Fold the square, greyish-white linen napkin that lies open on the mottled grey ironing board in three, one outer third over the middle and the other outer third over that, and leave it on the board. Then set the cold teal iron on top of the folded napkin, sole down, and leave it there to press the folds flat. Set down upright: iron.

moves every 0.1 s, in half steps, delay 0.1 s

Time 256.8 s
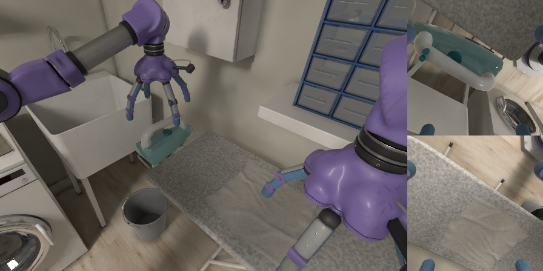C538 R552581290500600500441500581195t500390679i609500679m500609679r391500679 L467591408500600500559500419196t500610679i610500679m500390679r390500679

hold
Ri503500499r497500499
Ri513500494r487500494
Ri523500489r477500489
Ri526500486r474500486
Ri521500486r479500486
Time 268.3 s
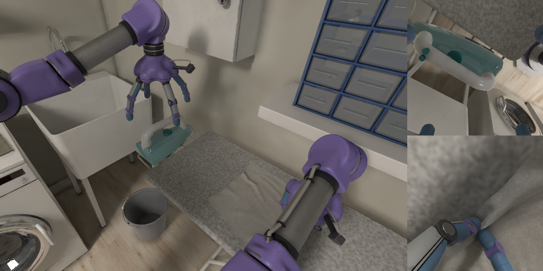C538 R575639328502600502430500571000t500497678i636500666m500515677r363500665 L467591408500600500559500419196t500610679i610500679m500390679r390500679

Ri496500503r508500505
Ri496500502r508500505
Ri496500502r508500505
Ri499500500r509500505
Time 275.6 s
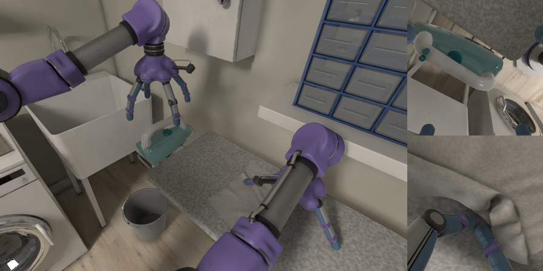C538 R567638337501600500571499570007t500487679i645500659m500513678r359500662 L467591408500600500559500419196t500610679i610500679m500390679r390500679

Rr496500496
Rr497500497
hold
hold
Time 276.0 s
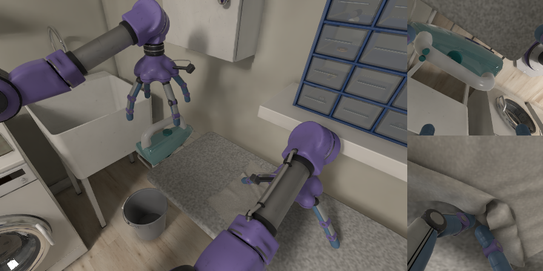C538 R566638338501600500571499570007t500487679i645500659m500513678r355500658 L467591408500600500559500419196t500610679i610500679m500390679r390500679

R496500504t500487500m500513500
R491500508t500483500m500522500
R493500507t500482501
Rt500489500
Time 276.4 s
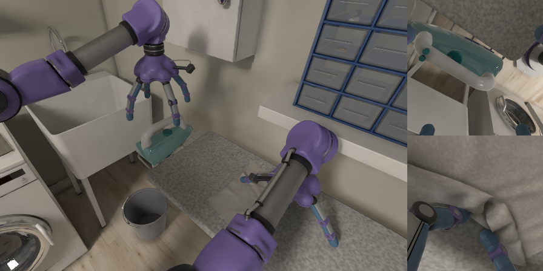C538 R565638339501600500571499570040t500470679i645500659m500530678r354500658 L467591408500600500559500419196t500610679i610500679m500390679r390500679

Rt500495500
hold
hold
R494500508t500492500m500508500
R490500512t500480500m500519500
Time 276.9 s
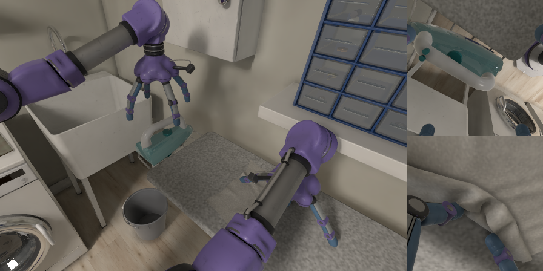C538 R565638339501600500571499570050t500465679i645500659m500535678r354500658 L467591408500600500559500419196t500610679i610500679m500390679r390500679

R490500510t500474500m500528500
Rt500479500
Rm500513500
hold
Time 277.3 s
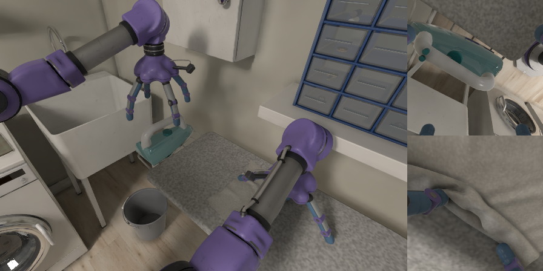C538 R563638341501600500571499570105t500437679i645500659m500562678r354500658 L467591408500600500559500419196t500610679i610500679m500390679r390500679

hold
R499500501t500499500m500502500
R493500507t500487500m500513500
R488500514t500475500m500525500
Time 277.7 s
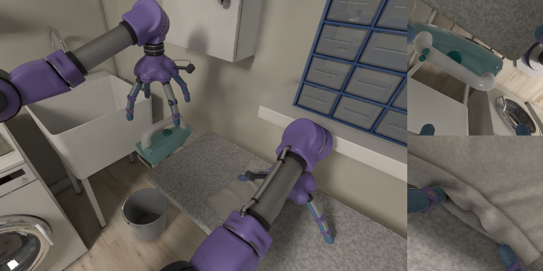C538 R563638341501600500571499570116t500432679i645500659m500568679r354500658 L467591408500600500559500419196t500610679i610500679m500390679r390500679

R491500511t500466500m500533500
Rt500469500m500529501
Rt500482500m500520500
Rt500492499m500511499
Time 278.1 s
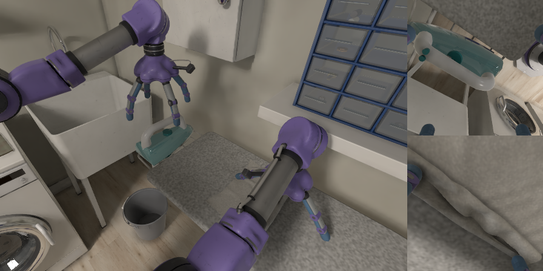C538 R562638343501600500571499570188t500394680i645500659m500602680r354500658 L467591408500600500559500419196t500610679i610500679m500390679r390500679

Rt500497499
hold
hold
R497478503
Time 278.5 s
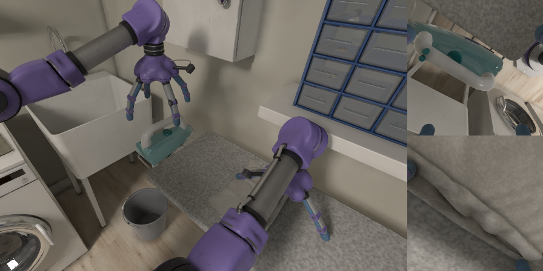C538 R562638343501600500571499570195t500390678i645500659m500609679r354500658 L467591408500600500559500419196t500610679i610500679m500390679r390500679

R494456505503496497500t500501500
R494450505504480496500
R494462500502464496500
R496476498499448496500
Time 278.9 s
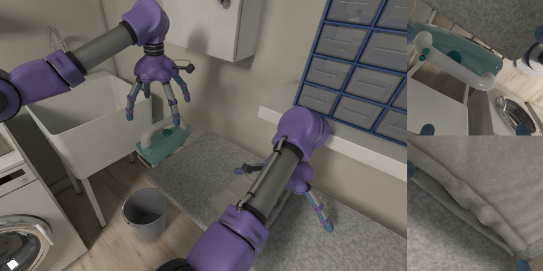C538 R561630344503600503564496577195t500390678i645500659m500609679r354500658 L467591408500600500559500419196t500610679i610500679m500390679r390500679

R497486497497436494500
R499492496497432494500
R500492494499432493500
R499492496499432493500
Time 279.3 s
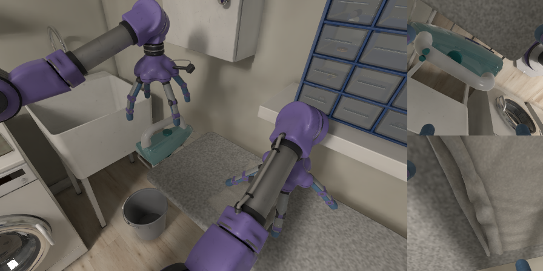C538 R560627343506600503523495597195t500391678i645500659m500609679r354500658 L467591408500600500559500419196t500610679i610500679m500390679r390500679

R499490496497432494500
R499492496497432494500
R497492494499432493500
R497492494499436493500
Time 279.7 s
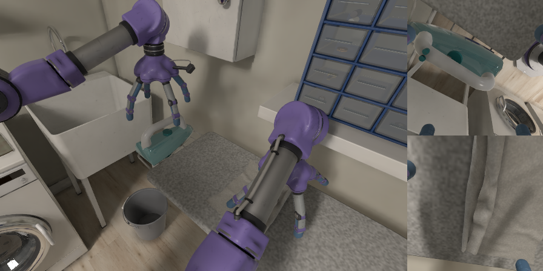C538 R560625342509599506472497596195t500391678i645500659m500609679r354500658 L467591408500600500559500419196t500610679i610500679m500390679r390500679

R499492496497444494500
R500494497499456496500
R500496497500466497500
R500498497499474499500
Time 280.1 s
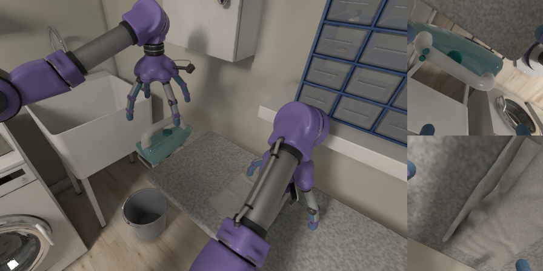C538 R560624341510599509438499578195t500391678i645500659m500609679r354500658 L467591408500600500559500419196t500610679i610500679m500390679r390500679

R500498500499482499500
hold
R500498500500498500500
hold
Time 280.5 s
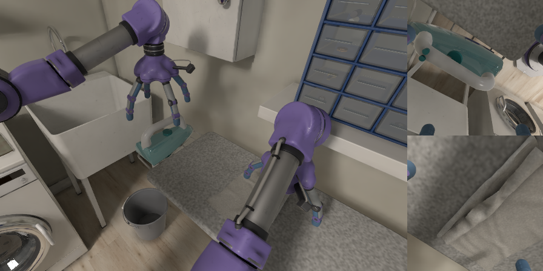C538 R560623341510599509430500571195t500391678i645500659m500609679r354500658 L467591408500600500559500419196t500610679i610500679m500390679r390500679

R500500500
hold
Ri500500499r502500501
Ri492500506r510500508
Ri480500513r522500515
Ri479500513r530500518
Ri479500509r526500513
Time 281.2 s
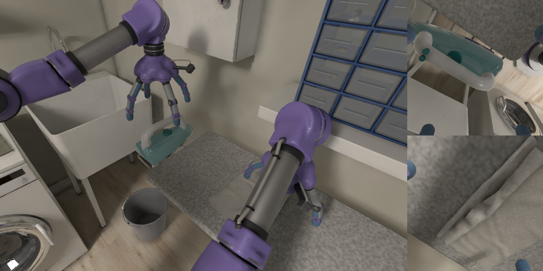C538 R560623341510599509430500571195t500391678i626500673m500609679r370500669 L467591408500600500559500419196t500610679i610500679m500390679r390500679

hold
Ri494500500
Rr502500501
hold
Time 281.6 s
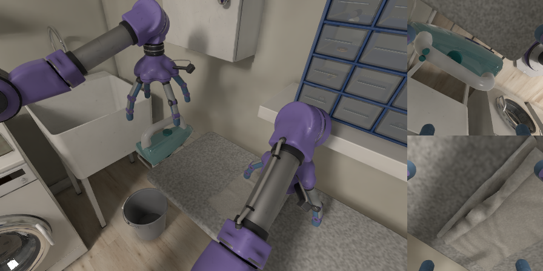C538 R560623341510599509430500571195t500390678i610500679m500609679r390500678 L467591408500600500559500419196t500610679i610500679m500390679r390500679

Rt500513500i488500500m500488500r513500500
R501502499r513500500
R503504497t500510500i489500500m500489500r511500500
R503506497499500501500t500506500i489500500m500489500r512500500
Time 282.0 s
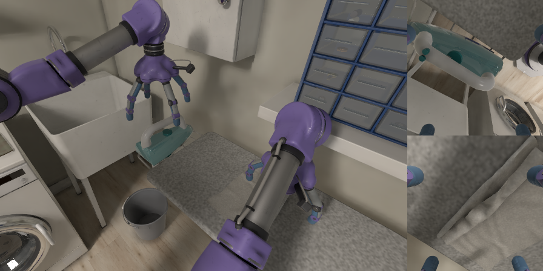C538 R560624341510599509430500571175t500403679i598500679m500598679r402500679 L467591408500600500559500419196t500610679i610500679m500390679r390500679

R503506497t500505500i489500500m500489500r512500500
R503504497499500501500t500505500i489500500m500489500r512500500
R503504497499500501500t500506500i489500500m500489500r512500500
R504504499499500501500t500508500i489500500m500488500r512500500
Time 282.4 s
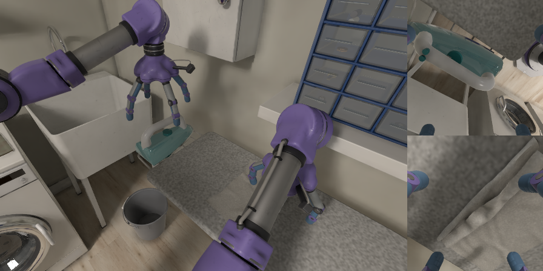C538 R561625340508599508430500571153t500410679i584500679m500583679r418500679 L467591408500600500559500419196t500610679i610500679m500390679r390500679

R503504497499500501500t500509500i489500500m500488500r512500500
R503504497499500501500t500509500i489500500m500488500r512500500
R503506497499500501500t500509500i488500500m500488500r512500500
R503506497499500501500t500509500i488500500m500488500r512500500
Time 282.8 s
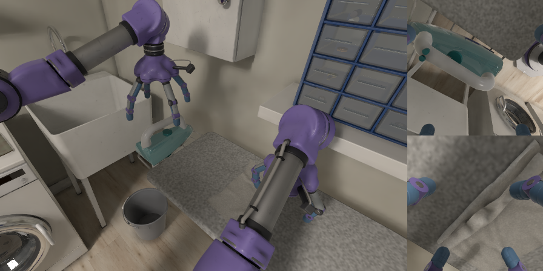C538 R561626340507599507429500571126t500422679i570500679m500568679r433500679 L467591408500600500559500419196t500610679i610500679m500390679r390500679

R503504497499500501500t500509500i488500500m500488500r512500500
R503504497t500511500i488500500m500488500r512500500
R503504497499500501500t500512500i487500500m500488500r512500500
R503504497t500512500i487500500m500487500r512500500
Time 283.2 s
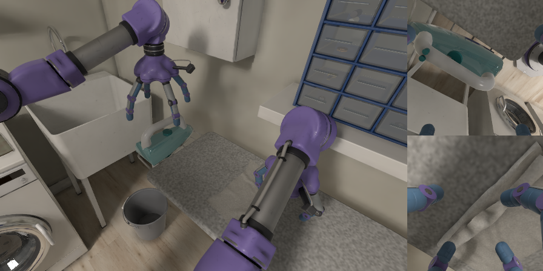C538 R562627339507600506429500571102t500434679i557500679m500555679r446500679 L467591408500600500559500419196t500610679i610500679m500390679r390500679

Rt500512500i487500500m500487500r512500500
R501502499t500512500i487500500m500487500r512500500
R501504499499500501500t500512500i487500500m500487500r513500500
R501504499t500512500i487500500m500487500r513500500
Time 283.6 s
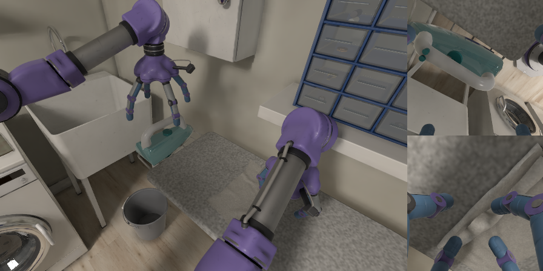C538 R562627339506600506429500571070t500450679i541500679m500540679r460500679 L467591408500600500559500419196t500610679i610500679m500390679r390500679

R501502499t500512500i486500500m500487500r513500500
R501502499t500512500i486500499m500486499r513500499
R501502499t500512500i486500499m500486499r514500499
R503502500499500501500t500512500i493500499m500493499r506500499
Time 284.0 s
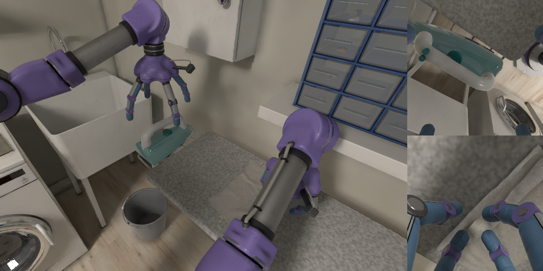C538 R562628338505600505429500571039t500465679i524500679m500524679r476500679 L467591408500600500559500419196t500610679i610500679m500390679r390500679

R504502499t500512500i494500500m500494500r506500500
R501502499t500512500i496500500r504500500
R500504497t500503499i494500498m500494498r506500498
R501502499499500501500t500509494i483500491m500483491r517500491
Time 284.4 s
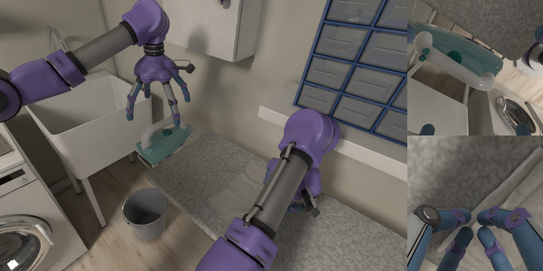C538 R563628338505600505429500571015t500481679i516500679m500516679r485500679 L467591408500600500559500419196t500610679i610500679m500390679r390500679

R503502500t500503498i496500498m500496498r504500498
R501502499t500509497i490500495m500490495r509500495
R500506497t500509497i489501493m500488493r510501494
R501512499499500501500t500513493i481501488m500480487r518501488
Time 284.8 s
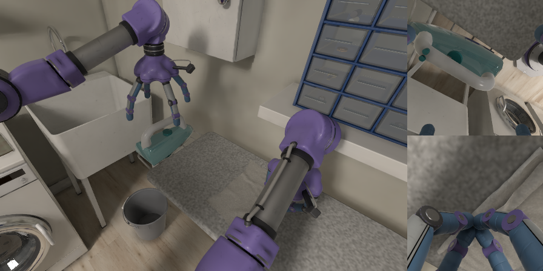C538 R563629338504600504429500571004t500486676i510499676m500510676r490499676 L467591408500600500559500419196t500610679i610500679m500390679r390500679

R501518501t500498502i505501503m500505502r494501503
R500520500497500503500t500498501i502501501m499501500r498500501
R500526500
R500528500497500503500i501500500m499500500r499500500
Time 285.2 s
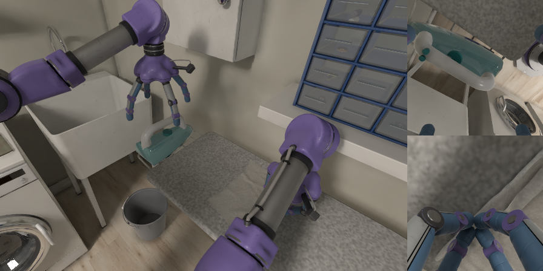C538 R563633338502600502429500571008t500485678i512499677m500513677r488499677 L467591408500600500559500419196t500610679i610500679m500390679r390500679

R497528503497500503500t500504498i495500497m499494497r505500497
R494522508t500508496i489500494m500489494r510501494
R490516512499500501500i489500494m500488493r511501494
R484508515t500501500i498501499m500498499r502501499
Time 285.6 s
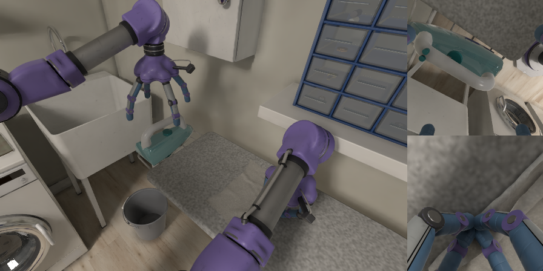C538 R562638339501600501429500571004t500487676i510499676m500511676r490499676 L467591408500600500559500419196t500610679i610500679m500390679r390500679

R485502514503500503500t500503499i494501498m500494497r505501498
R490500510507500504500t500505498i492501496m500491495r508501496
R496500504508500506500t500503498i495500497m500494497r505501497
R497502503507500507500t500502499i496500498m500495498r504501498
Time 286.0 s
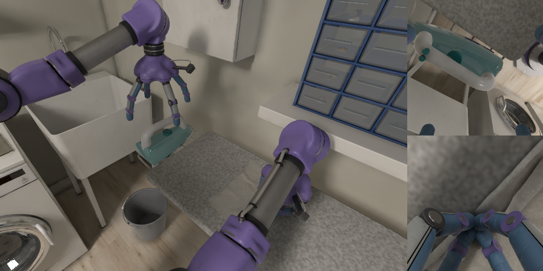C538 R560639341498600503429496571005t500487677i510500677m500511677r490499676 L467591408500600500559500419196t500610679i610500679m500390679r390500679

R499500501505500506500t500501499i497500499m500496498r502501499
R500500500i498501499m500497498
R500500500t500501500m500497499r502501500
Ri499501499m500498499r501501500
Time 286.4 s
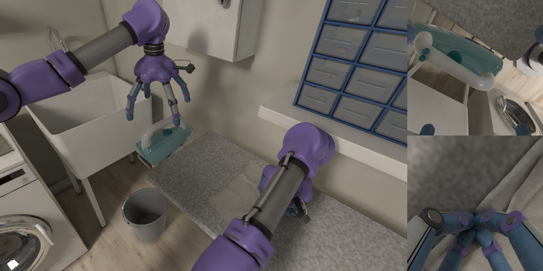C538 R559639342495600506430492571007t500486678i511500677m500512678r489499677 L467591408500600500559500419196t500610679i610500679m500390679r390500679

Rt500501500
Ri499500500m500498499r500501500
R497502503t500499500i500500501m500499500
R496506504r499500500
R497506503m500499500
R499508501i501501500
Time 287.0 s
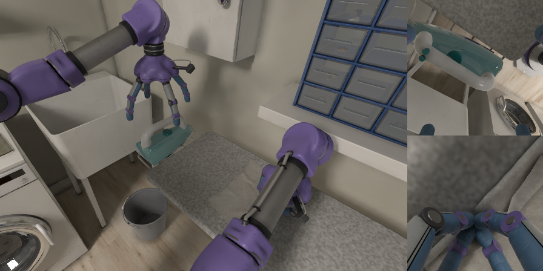C538 R559639342495600506430492571008t500485678i511499678m500513678r488499678 L467591408500600500559500419196t500610679i610500679m500390679r390500679

Rm501500500r500501501
R499506501
Ri499500500m500499499r501501500
hold
Ri500501500
Ri500501500
Rr499500500
R494506505500500500500t500499501i501500500m500501500r498500500
R488504511499500499500t500495501i506500501m500505501r494500501
R487504512t500492501i511500501m500510501r490501501
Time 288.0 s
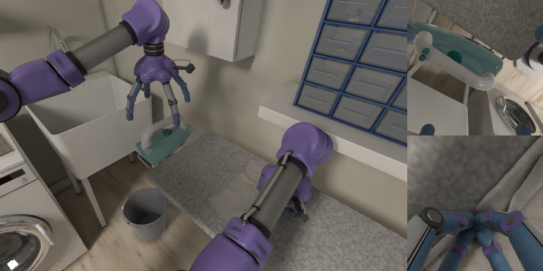C538 R559639343496600506430493571009t500485678i512499678m500514678r487500678 L467591408500600500559500419196t500610679i610500679m500390679r390500679

Rt500491501i512500501m500510501r489500501
R496506504500500500500t500493501
Rt500494501r496500500
Rt500494502i504501501m500502500
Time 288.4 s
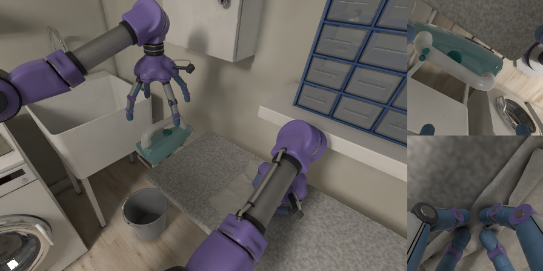C538 R557639344497600505430494571025t500478678i522499678m500523679r477500678 L467591408500600500559500419196t500610679i610500679m500390679r390500679

Ri504501501r498501501
R500504497t500495502m500502500
Ri504501501m500501500
Rt500495502i503501501r499500500
hold
Rt500499501i498500499m500496498r504500498
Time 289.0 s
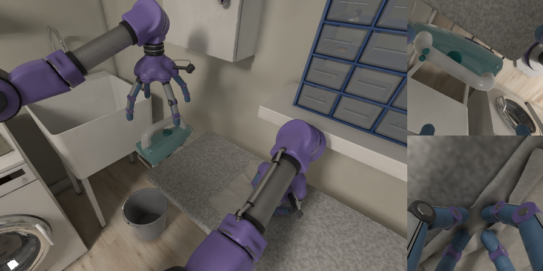C538 R557639344497600505430494571030t500475678i526500678m500525679r475500679 L467591408500600500559500419196t500610679i610500679m500390679r390500679

R494506505t500498501i499500500m500498499r502500499
R485504514497500500500t500492501i506500500m500506500r494500500
R482504516t500487501i513500501m500515501r485500501
R488506511499500499500t500488501i514500501m500516501r484500501
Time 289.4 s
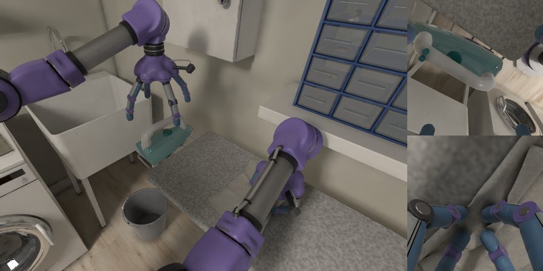C538 R555639346497600504430495571041t500468678i530500678m500529678r471500678 L467591408500600500559500419196t500610679i610500679m500390679r390500679

Rt500490501
Rt500492501
Rt500492501i505500500
Ri505500501
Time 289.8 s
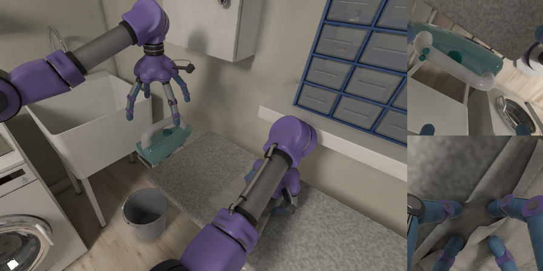C538 R555639347498600504429496571059t500461678i538500678m500540679r460500679 L467591408500600500559500419196t500610679i610500679m500390679r390500679

R501504499t500494502
Rt500498501i499500500m500497499r502500499
Rt500503499i493500498m500492497r507500497
Rt500507498i488500496m500488496r512500496
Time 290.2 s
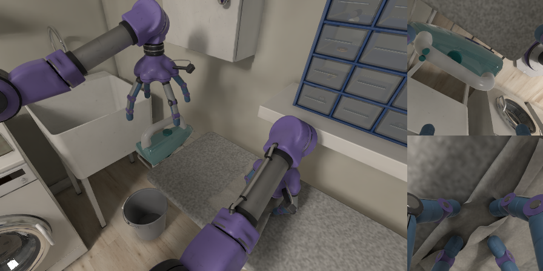C538 R555639346498600503430496571057t500460678i538500678m500537678r463500678 L467591408500600500559500419196t500610679i610500679m500390679r390500679

Rt500507498i488500496m500489496r511500496
Rt500505499i493500498r507500498
Rt500501500i499500500m500499500r501500500
Rt500499501i503500502m500503502r497500502
